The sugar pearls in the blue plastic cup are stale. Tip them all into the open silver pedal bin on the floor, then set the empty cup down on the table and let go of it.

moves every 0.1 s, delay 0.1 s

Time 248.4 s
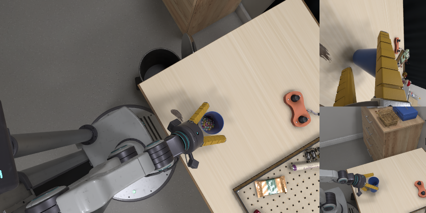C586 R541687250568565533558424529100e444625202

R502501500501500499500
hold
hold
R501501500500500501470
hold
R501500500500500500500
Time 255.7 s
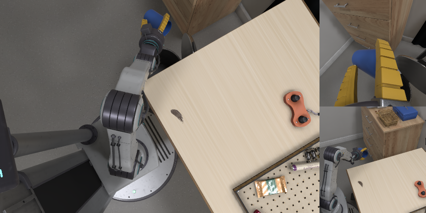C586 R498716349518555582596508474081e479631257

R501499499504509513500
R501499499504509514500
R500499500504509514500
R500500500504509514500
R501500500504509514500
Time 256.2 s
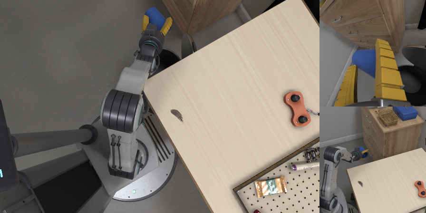C586 R498715349518554582585534459081e479631257

R501499499504510515500
R501499499504510516500
R501499500505511517500
R501499500505511518500
R500500499505512519500
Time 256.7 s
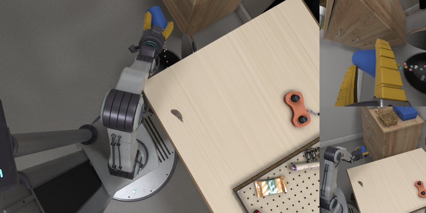C586 R498716349518552583558563448081e479632258

R500500499505513521500
R501500499505512520500
R501499500504510515500
R501499500502506510500
hold
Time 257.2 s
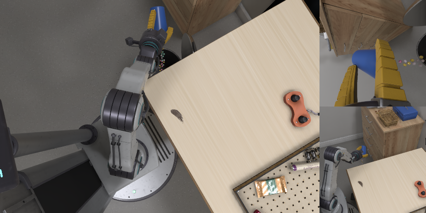C586 R498715349518552584522581445080e479632258

hold
hold
R501500499
hold
hold
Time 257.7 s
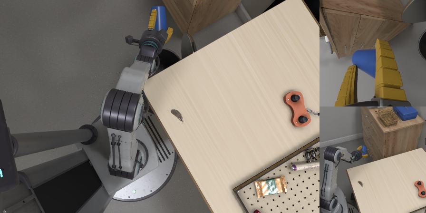C586 R498715349518552584520581445080e479632258

hold
hold
hold
hold
hold
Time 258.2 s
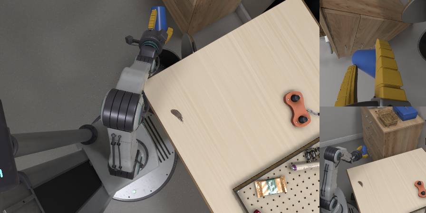C586 R498716349518552583521581445080e479632258

hold
hold
hold
hold
hold
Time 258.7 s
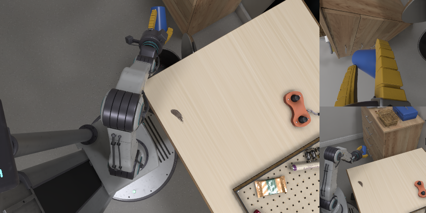C586 R498716349518552583521581445080e479632258

hold
hold
R502495497499498497500
R504489493498496492500
R507483489496493487500
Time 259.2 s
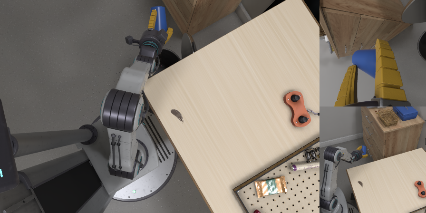C586 R499714349518552583525580445080e479630255

R509478486495491483500
R511473482493489479500
R513471479492487476500
R514470476492487474500
R514470475491487474500
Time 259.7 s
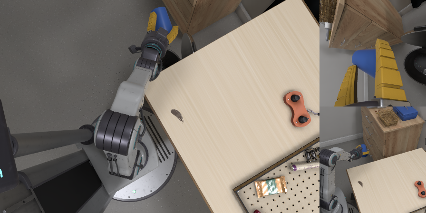C586 R503701339522554581562556446080e477623239

R515471474490487475500
R515472472490487475500
R517473470489487475500
R519475468488488475500
R523478466488489475500
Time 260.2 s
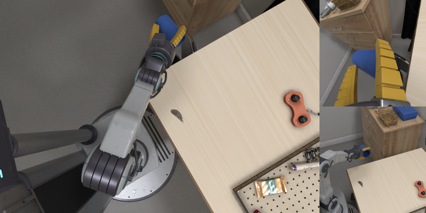C586 R510687326528556578589514457080e473620224

R527482465487489475500
R531485463485490475500
R535487461484491475500
R536489459483492476500
R537492456482493477500
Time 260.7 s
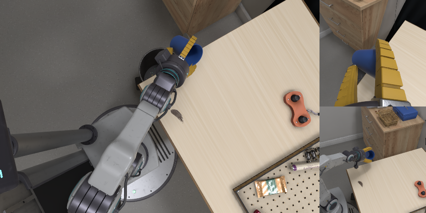C586 R523677307541559570590461480080e467620210

R537493453481494478500
R536495451480494479500
R534496448479495481500
R532498446479496483500
R528502444480498486500
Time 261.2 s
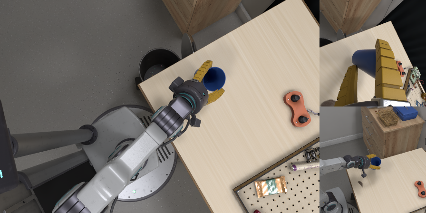C586 R542673280558562552565426516080e457621204

R524507444482500489500
R519516450488505494500
R514524460495509498500
R510526475499507499500
R505523488500504500500
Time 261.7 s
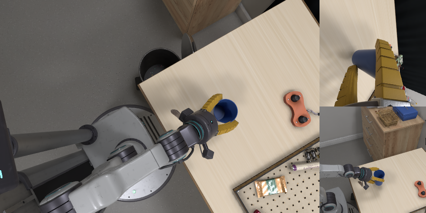C586 R550679258568564536556423530080e452622206

R503519496
R502513499
R501507500
hold
hold
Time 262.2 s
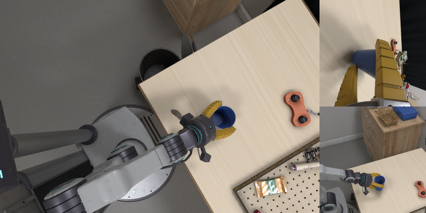C586 R551687255570563534557422528080e455621208

R501501500500500501516
hold
hold
R501501500500500500500
hold
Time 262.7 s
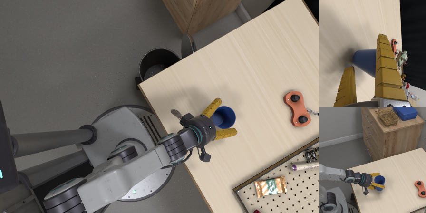C586 R551688255569563534557423528100e455621208

hold
R499498499500500501500
R496494498499500502500
R492487496499500503500
R489480494498500505500
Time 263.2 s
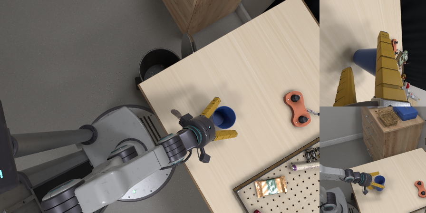C586 R549685254568566533559424529100e452622206

R488474493497500506500
R488468494496500507500
R490466495496500508500
R492469496497500507500
R495476497497500505500
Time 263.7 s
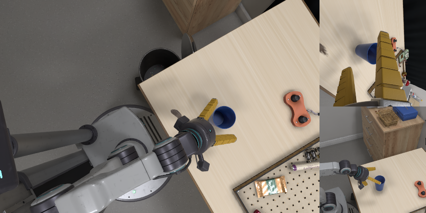C586 R543668251559575529568434533100e447623204

R497482498498500504500
R500490499
R501496499
hold
hold
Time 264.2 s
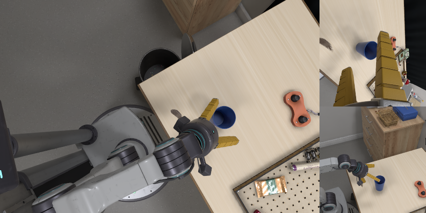C586 R541663250557578527570437534100e448623204

R501501500500500501500
hold
hold
hold
hold
hold
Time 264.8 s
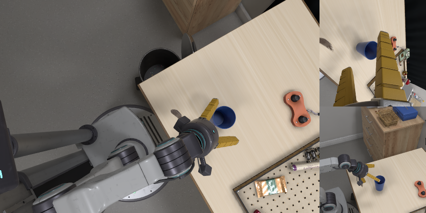C586 R541663250556578527570438534100e448623204

hold
hold
hold
hold
hold
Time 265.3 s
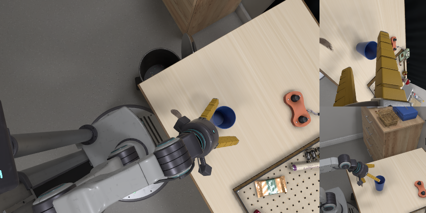C586 R541663250556578527570438534100e448623204

done
